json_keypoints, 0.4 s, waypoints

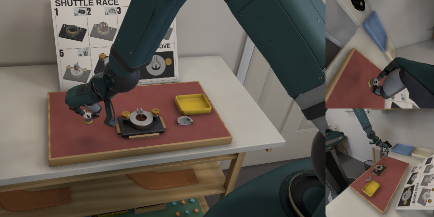R 617 153 110, 31 -30 -90, 69 72 0, 8, tips 16 30 124, 15 62 125, 7 45 62. Base. Camera -46 398 689, 63 -47 -62, -53 -84 9
{"arm": {"points": [580.3, 189.0, 218.1, 607.7, 142.7, 110.0, 627.2, 163.0, 109.9], "thumb": [15.6, 30.2, 123.9], "index": [15.4, 61.9, 125.1], "middle": [6.7, 44.9, 62.3]}, "base": [0.0, 0.0, 0.000]}

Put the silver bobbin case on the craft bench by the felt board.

{"arm": {"points": [585.4, 244.0, 202.4, 619.6, 204.4, 93.9, 632.1, 220.1, 94.0], "thumb": [16.5, 40.3, 121.4], "index": [17.3, 52.0, 122.2], "middle": [6.7, 44.9, 62.2]}, "base": [0.1, 0.0, 0.000]}
